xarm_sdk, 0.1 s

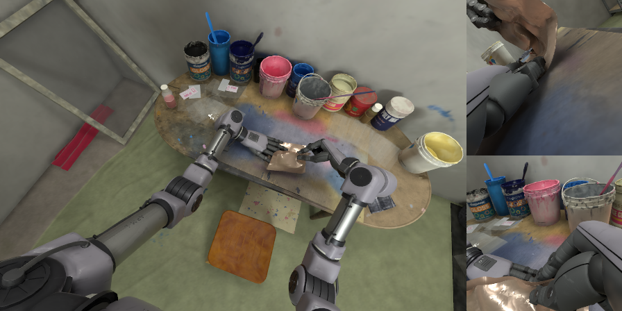R 566 -71 616, -16 70 -69, 97 25 4, 0, tips 16 37 126, 21 51 126, 5 48 125, -12 43 56, -28 40 51. L 579 54 456, 4 -39 -92, -7 92 -39, 29, tips 55 -104 74, 30 -143 97, 5 -153 102, -20 -145 97, -45 -123 84. Base. Camera 216 26 1197, 39 18 -91, 42 -91 0
right.set_servo_cartesian([565.9, -70.9, 615.8, 176.9, -45.9, 106.9])
right.set_gripper_position(0)
right.move_thumb(15.8, 37.4, 125.7)
right.move_index(20.7, 50.9, 125.8)
right.move_middle(5.0, 48.3, 125.5)
right.move_ring(-11.8, 43.3, 55.8)
right.move_little(-27.7, 40.1, 50.6)
left.set_servo_cartesian([579.4, 53.6, 456.3, -157.0, 0.5, -175.6])
left.set_gripper_position(260)
left.move_thumb(55.1, -103.9, 74.2)
left.move_index(30.3, -143.1, 96.8)
left.move_middle(5.0, -153.2, 102.0)
left.move_ring(-20.1, -144.8, 97.3)
left.move_little(-44.6, -123.4, 84.0)
base.move(0.0, 0.0, 0.0)

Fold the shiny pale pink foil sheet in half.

right.set_servo_cartesian([567.3, -69.8, 613.6, 178.3, -46.0, 105.9])
right.move_thumb(17.8, 62.6, 115.9)
right.move_index(19.6, 36.1, 120.2)
right.move_middle(5.0, 39.8, 120.3)
right.move_ring(-11.6, 43.5, 55.3)
right.move_little(-27.5, 39.9, 50.8)
left.set_servo_cartesian([575.9, 55.0, 449.7, -159.0, 0.3, -175.8])
left.set_gripper_position(131)
left.move_thumb(55.9, -103.3, 74.1)
left.move_index(29.3, -136.2, 104.6)
left.move_middle(5.0, -146.4, 109.5)
left.move_ring(-20.4, -144.5, 97.8)
left.move_little(-44.3, -124.1, 83.7)
